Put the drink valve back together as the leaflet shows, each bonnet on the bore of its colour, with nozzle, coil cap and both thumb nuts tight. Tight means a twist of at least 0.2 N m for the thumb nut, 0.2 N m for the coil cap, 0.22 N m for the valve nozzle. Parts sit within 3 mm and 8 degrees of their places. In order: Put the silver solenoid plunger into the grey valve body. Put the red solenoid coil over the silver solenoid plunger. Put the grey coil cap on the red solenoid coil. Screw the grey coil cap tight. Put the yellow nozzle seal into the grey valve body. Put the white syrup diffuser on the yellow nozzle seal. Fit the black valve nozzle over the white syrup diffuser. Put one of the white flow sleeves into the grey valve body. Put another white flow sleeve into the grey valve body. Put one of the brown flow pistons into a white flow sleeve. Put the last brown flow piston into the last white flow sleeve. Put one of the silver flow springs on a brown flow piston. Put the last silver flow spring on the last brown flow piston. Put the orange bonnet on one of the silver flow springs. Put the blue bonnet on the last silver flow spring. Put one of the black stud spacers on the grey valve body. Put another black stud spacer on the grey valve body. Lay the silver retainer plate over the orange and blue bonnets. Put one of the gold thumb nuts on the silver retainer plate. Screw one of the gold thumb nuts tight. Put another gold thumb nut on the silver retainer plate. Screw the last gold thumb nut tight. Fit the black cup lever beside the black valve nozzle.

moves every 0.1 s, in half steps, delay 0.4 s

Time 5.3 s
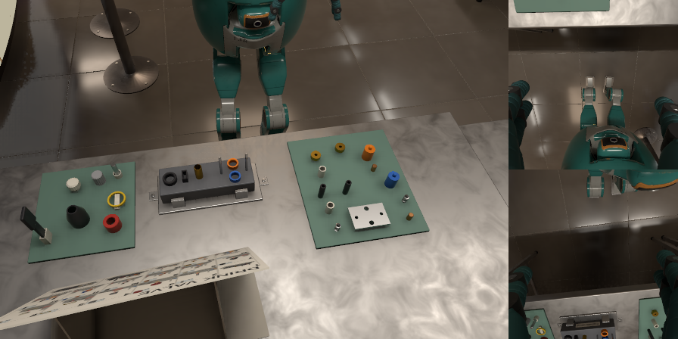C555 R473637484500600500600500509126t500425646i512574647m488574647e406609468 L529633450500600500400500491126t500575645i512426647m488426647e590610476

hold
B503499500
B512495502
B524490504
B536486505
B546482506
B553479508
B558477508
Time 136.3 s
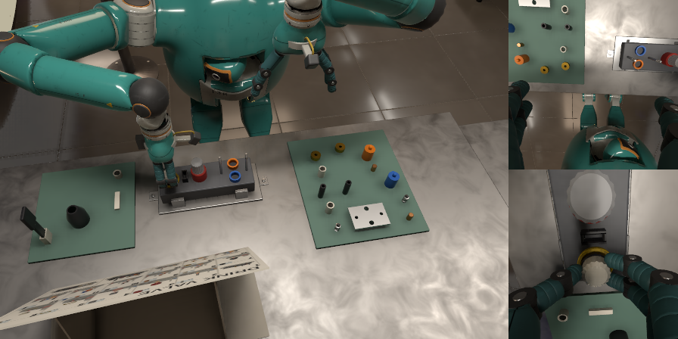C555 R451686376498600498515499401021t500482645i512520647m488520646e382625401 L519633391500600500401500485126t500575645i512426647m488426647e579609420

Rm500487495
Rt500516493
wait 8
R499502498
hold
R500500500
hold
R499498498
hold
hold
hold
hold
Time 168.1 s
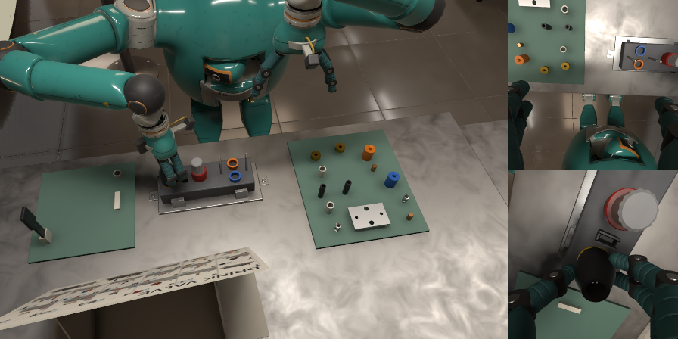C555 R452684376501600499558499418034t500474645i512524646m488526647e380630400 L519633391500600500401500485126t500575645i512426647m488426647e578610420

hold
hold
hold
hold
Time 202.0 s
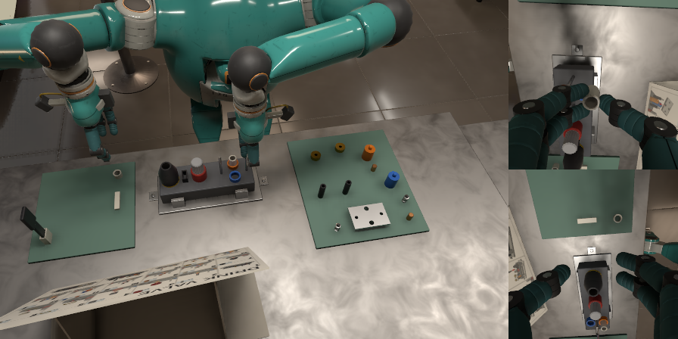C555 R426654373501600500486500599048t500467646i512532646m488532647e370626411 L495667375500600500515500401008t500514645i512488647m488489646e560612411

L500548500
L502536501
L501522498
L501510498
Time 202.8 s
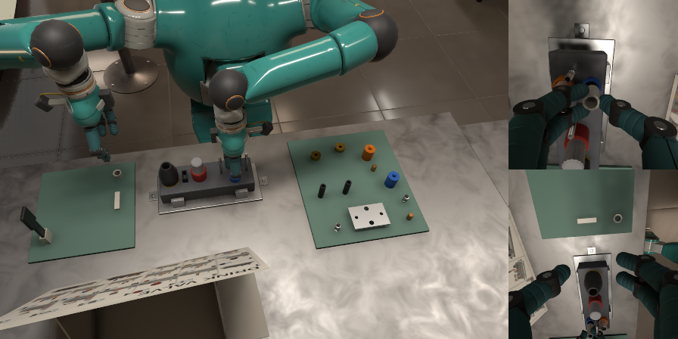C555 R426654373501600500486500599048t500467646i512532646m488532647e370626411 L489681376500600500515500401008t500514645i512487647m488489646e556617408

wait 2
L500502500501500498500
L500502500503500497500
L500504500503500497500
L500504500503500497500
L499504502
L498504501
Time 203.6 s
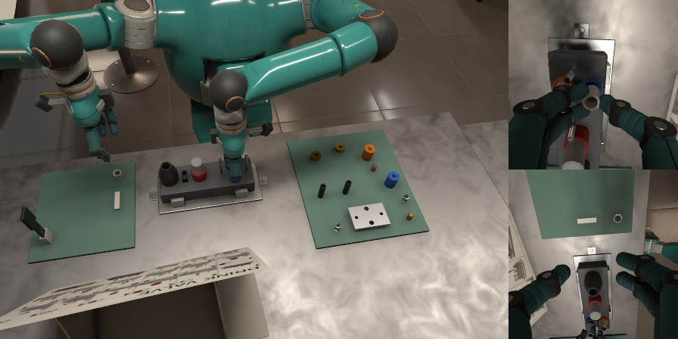C555 R426654373501600500486500599048t500467646i512532646m488532647e370626412 L489681376501600501515500401008t500514645i512487647m488489646e556618408

L500506500
L500506500
L500506500
L500504500
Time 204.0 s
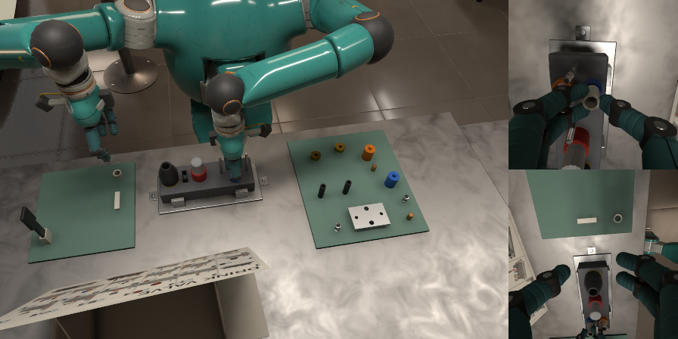C555 R426654373501600501486500599048t500467646i512532646m488532647e370626412 L489682376503600503515502401008t500514645i512487647m488489646e554618407

L500504500
L501504498
L501506498
L500506500
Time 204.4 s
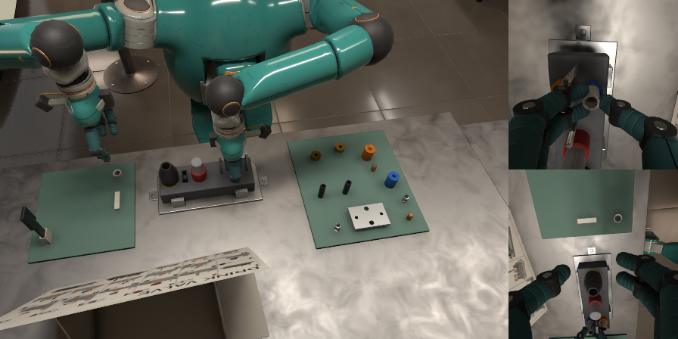C555 R426654373501600501486500599048t500467646i512532646m488532647e370626412 L489683376503600503515502401008t500514645i512488647m488489646e554619407

L500506500
L500506500
hold
L500504500
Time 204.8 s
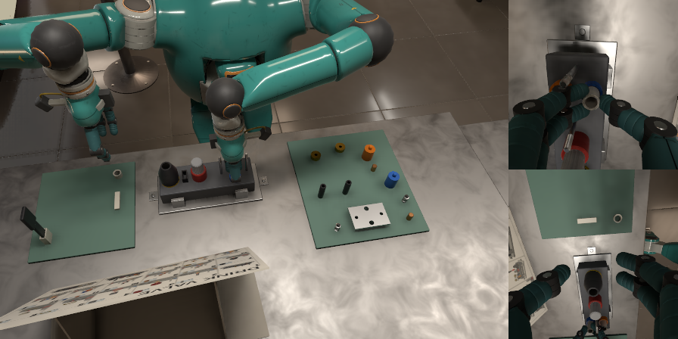C555 R426654373501600501486500599048t500467646i512532646m488532647e370626412 L489684376503600503515502401008t500514645i512487647m488489646e554620407

hold
L500500500
hold
hold
hold
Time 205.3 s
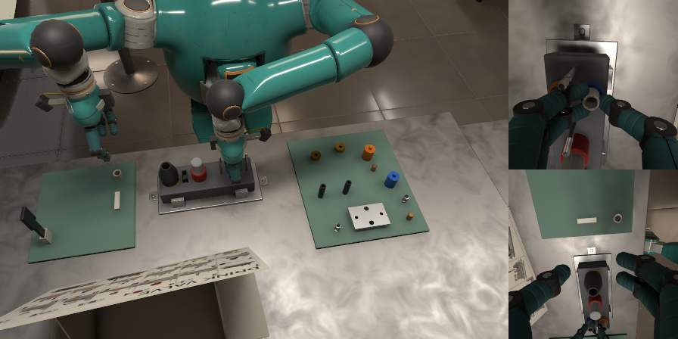C555 R426654373501600500486500599048t500467646i512532646m488532647e370626412 L489685376503600503515502401008t500514645i512488647m488489646e554620407

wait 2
Lm500502500
L500500500t500497499i500503499m500501500
L500498500t500501500i500499500m500500499
Lt500502500i500498500m500499500
Lt500503500i500497500m500497500
L500494500t500503500i500497500m500496500
L500488500
L500476500i500498500m500497500
L500464500
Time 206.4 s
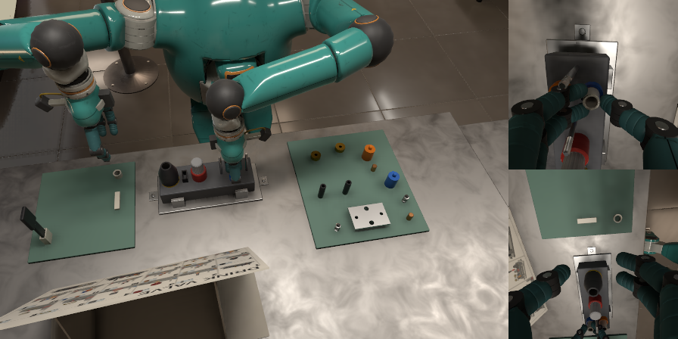C555 R426654373501600501486500599048t500467646i512532646m488532647e370626412 L489685376503600503515502401012t500516645i512485647m488488646e554620407

L500452500m500498501
L504446501
L520450504500508500500
L538464507502516501500
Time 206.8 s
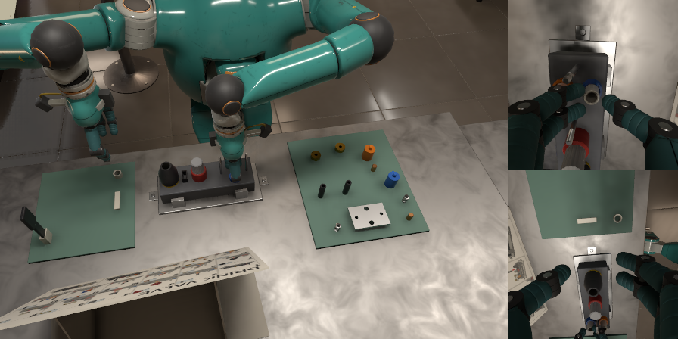C555 R426654373501600501486500599048t500467646i512532646m488532647e370626412 L489680376503600503515502401018t500518646i512483647m488484646e554617408

L553482510502524501500
L560494510500530500500
L562500510500530500500
L561502512502530501500
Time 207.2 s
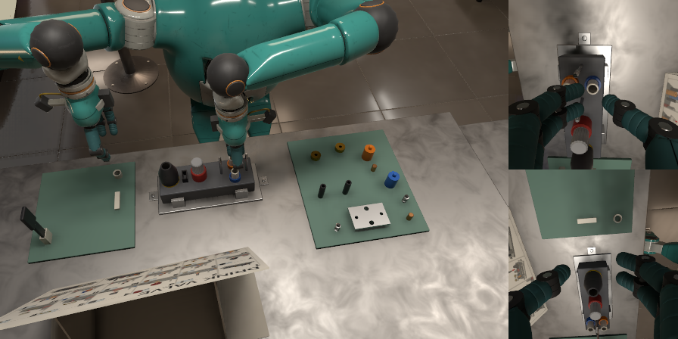C555 R426654373501600500486500599048t500467646i512532646m488532647e370626412 L492670377503600503511502401018t500518646i512483647m488483647e555614409

L563506513502532501500
L564510511500532500500
L564510511500532500500
L562510510502530501500e552508528
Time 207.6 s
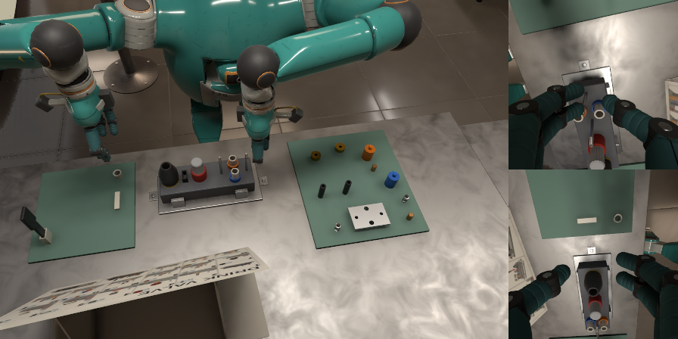C555 R426654373501600501486500599048t500467646i512532646m488532647e370626412 L506669379503600502486503401019t500518646i512483647m488483647e570615413

L562510510502530501500
L562510510500532500500
L562510510500532500500
L561512512500530500500
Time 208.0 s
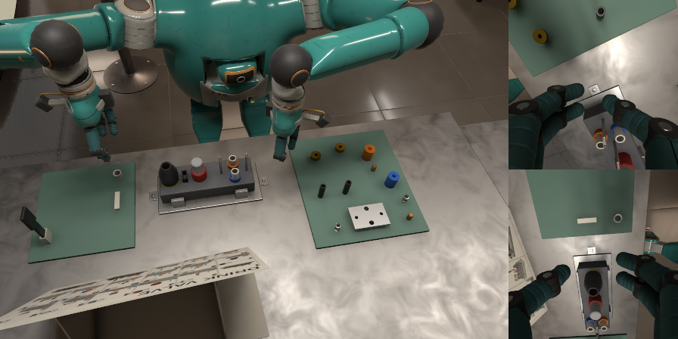C555 R426654373501600500486500599048t500467646i512532646m488532647e370626412 L518671381503600502466503406019t500518646i512483647m488483647e580617417

L561510512499530502500
L562510510501532502500
L562510510502532501500
L562510510500532500500e536506540
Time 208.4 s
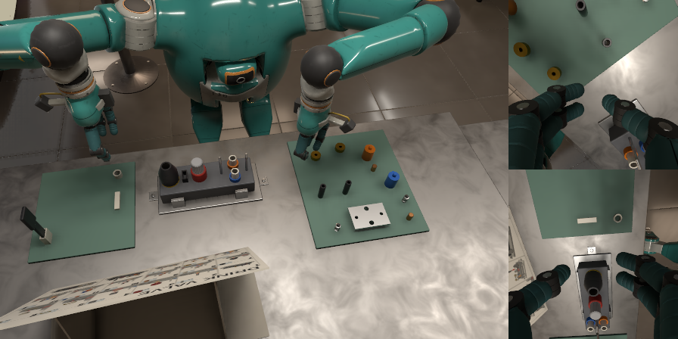C555 R426654373501600500486500599048t500467646i512532646m488532647e370627411 L533673384503600501442502418019t500518646i512483647m488483647e593620426

L562510510500530500500
L561508512500530500500
L561510512500532500500
L562510510499532502500
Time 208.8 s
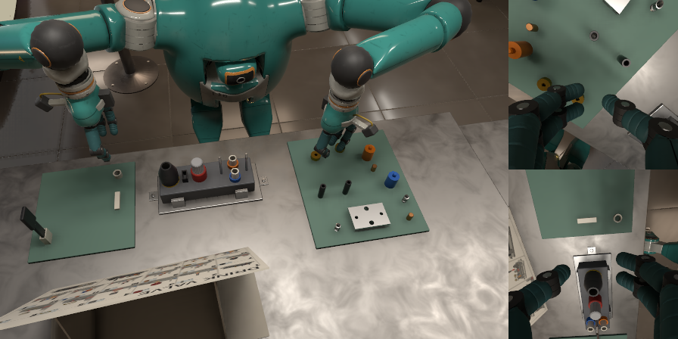C555 R426654373501600501486500599048t500467646i512532646m488532647e370627411 L547676386502600501424502435019t500518646i512483647m488483647e603623434

L562510510499532502500
L562512510500530500500
L557518511500530500500
L552524509499526502500
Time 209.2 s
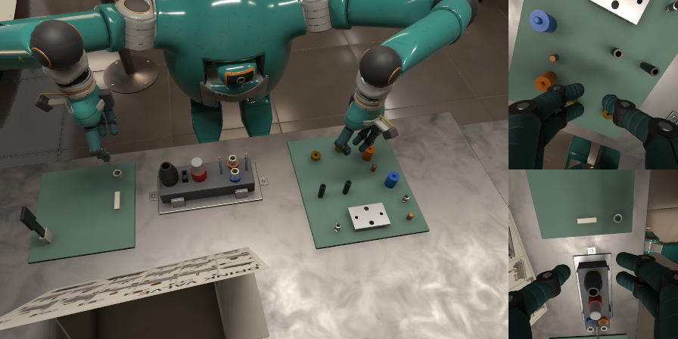C555 R426654373501600501486500599048t500467646i512532646m488532647e370627411 L560678389501600501411501454019t500518646i512483647m488483647e610626443

L534540506500516500500e512506524
L516554503e506506508
L504552501
L500542500
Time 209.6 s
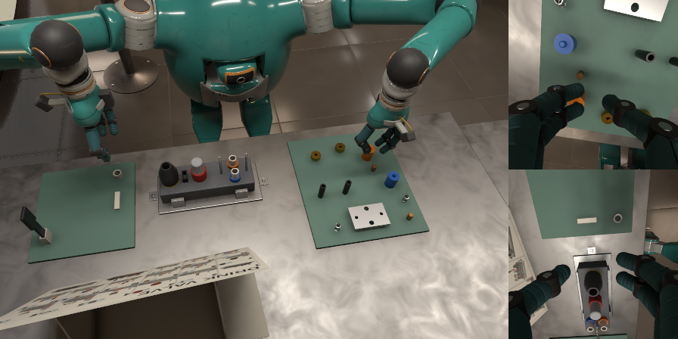C555 R426654373501600500486500599048t500467646i512532646m488532647e370627411 L572681391500600500404500472019t500518646i512483647m488483647e614628450

L500528500
L501514498
L500508500
hold
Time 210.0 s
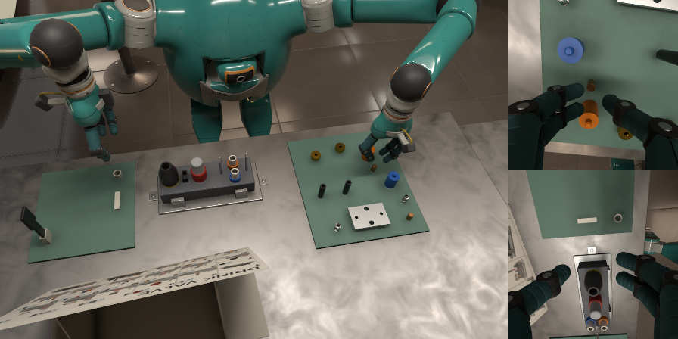C555 R426654373501600500486500599048t500467646i512532646m488532647e369626412 L575691391500600500403500477019t500518646i512483647m488483647e616629454

hold
hold
hold
L500502500
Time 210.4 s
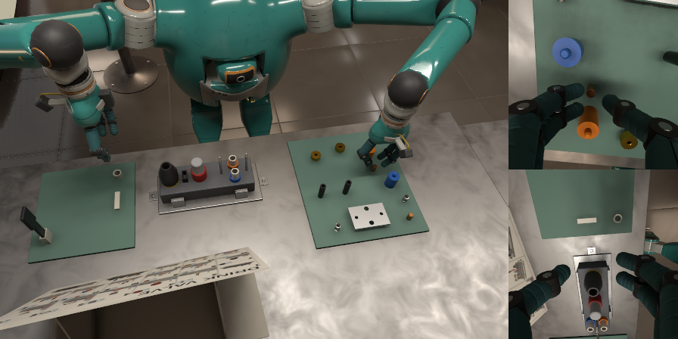C555 R426654373501600500486500599048t500467646i512532646m488532647e369626412 L575694391500600500403500477019t500518646i512483647m488483647e616631453

L500506500
L499510502
L498510501
L500510500
L500510500
L500510500499502502500
L500510500
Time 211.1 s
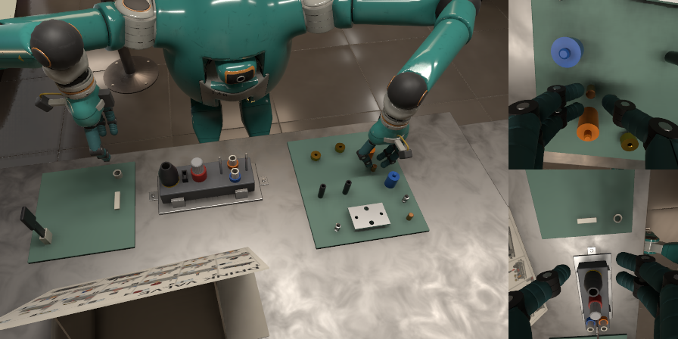C555 R426654373501600500486500599048t500467646i512532646m488532647e369626412 L575696391500600500403500477019t500518646i512483647m488483647e616631453

L500512500
L500510500
L498506499
L498504499
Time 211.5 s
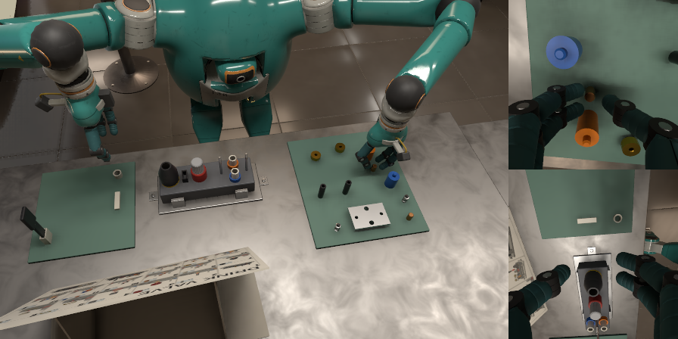C555 R426654373501600501486500599048t500467646i512532646m488532647e369626412 L575698391500600500403500478019t500518646i512483647m488483647e616632453

hold
hold
hold
Lt500495500i500506500m500506500
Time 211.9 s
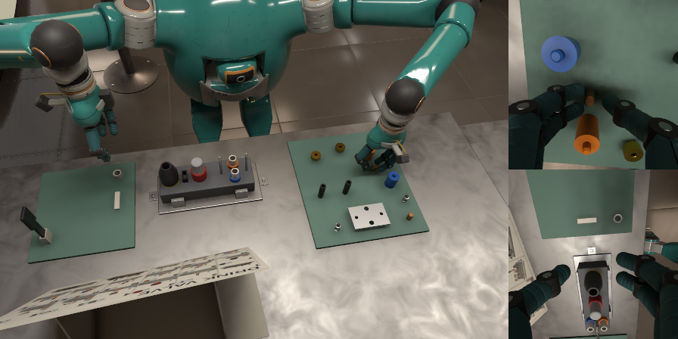C555 R426654373501600501486500599048t500467646i512532646m488532647e369626412 L575699391500600500403500478019t500518646i512483647m488483647e616632453

hold
Lt500495500i500507500m500506500
Lt500495500i500507499m500506499
Lt500495500i500507499m500506499
Lt500495500i500506500m500506500
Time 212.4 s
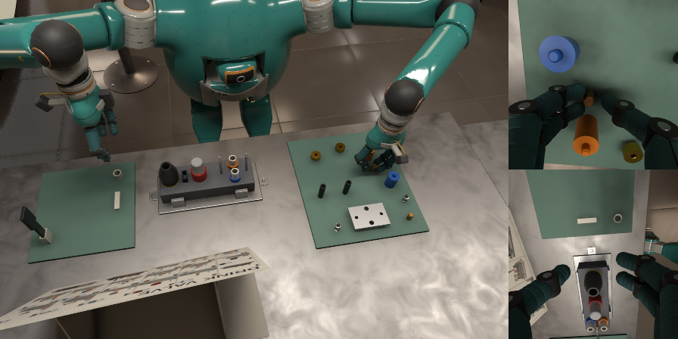C555 R426654373501600501486500599048t500467646i512532646m488532647e369626412 L575700391500600500403500478011t500515646i512486647m488487647e616633453

Lt500499500i500501500m500501500
Lt500496498i500502498m500502499
hold
Lt500494498i500505498m500504498
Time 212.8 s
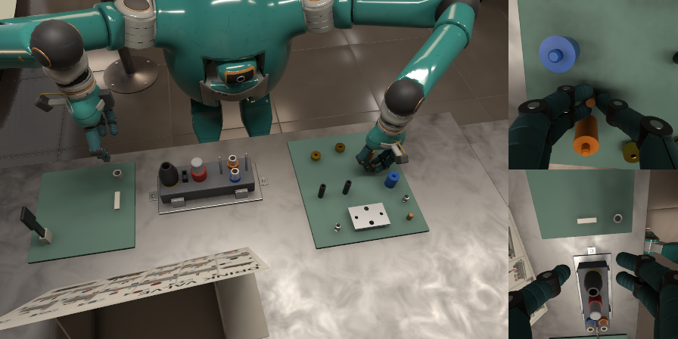C555 R426654373501600501486500599048t500467646i512532646m488532647e369626412 L575700391500600500403500478002t500511646i512492647m488492647e616633453

hold
hold
hold
hold
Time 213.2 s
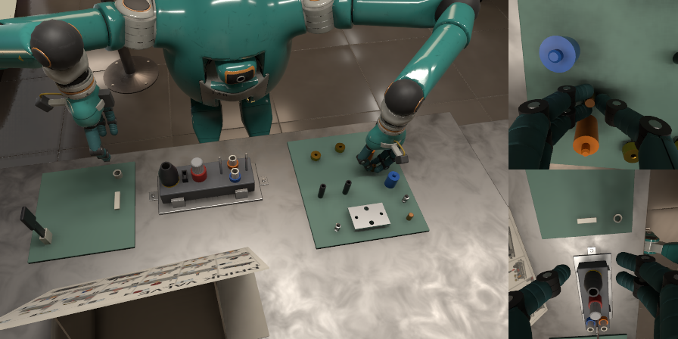C555 R426654373501600501486500599048t500467646i512532646m488532647e369626412 L575700391500600500403500478001t500510646i512492646m488492647e616633453

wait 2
L502494501
L502488501
L500476500
L498466501
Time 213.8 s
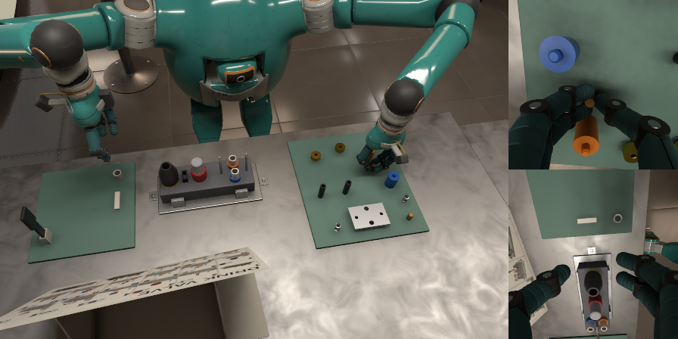C555 R426654373501600501486500599048t500467646i512532646m488532647e369626412 L575700391500600500403500478000t500509646i512493647m488492647e616633453

L500452500
L500442500
L490442499500494500500
L477450499500488500500
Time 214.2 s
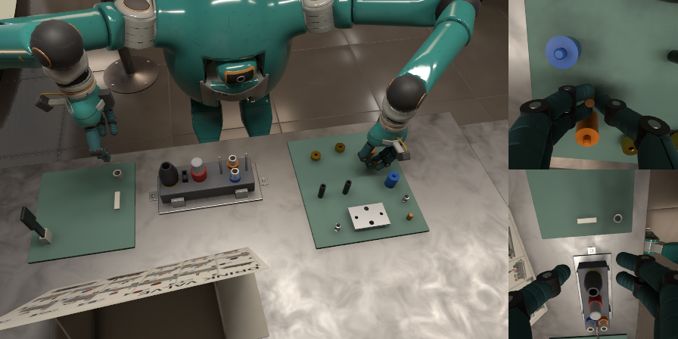C555 R426654373501600501486500599048t500467646i512532646m488532647e369626412 L575695391500600500403499478000t500509646i512493647m488492647e616631453

L461466497502478499500
L449480495502470501500e482486470
L445488496500466500500
L445488496500464500500
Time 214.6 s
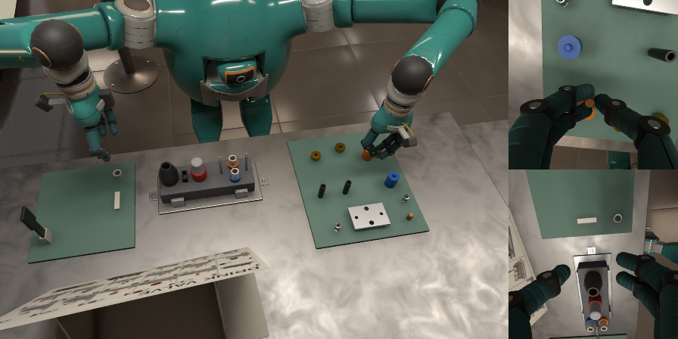C555 R426654373501600500486500599048t500467646i512532646m488532647e369626412 L572683391500600500404499473000t500509646i512493647m488492647e615628453

L445486496500464500500
L447488497500464500500
L445488496500464500500
L445488496502464501500
